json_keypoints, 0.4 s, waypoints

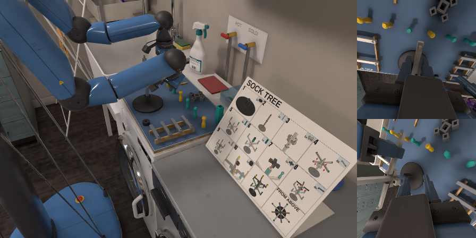R 549 -70 1011, 15 62 -77, 56 -69 -45, 33. L 589 38 1001, 1 0 -100, -1 -100 0, 26. Base. Camera 173 -928 1570, 35 71 -62, 90 -44 0
{"right": {"points": [530.8, -144.6, 1102.8, 534.1, -51.2, 1023.0, 564.0, -88.2, 998.7]}, "left": {"points": [588.0, 37.7, 1121.1, 589.0, 14.8, 1001.1, 589.3, 61.0, 1001.2]}, "base": [0.0, 0.0, 0.000]}

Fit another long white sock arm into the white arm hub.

{"right": {"points": [538.3, -163.3, 1113.2, 546.8, -70.1, 1033.5, 575.7, -108.3, 1009.8]}, "left": {"points": [585.3, 40.1, 1142.1, 587.4, 16.9, 1022.1, 585.5, 62.8, 1022.0]}}
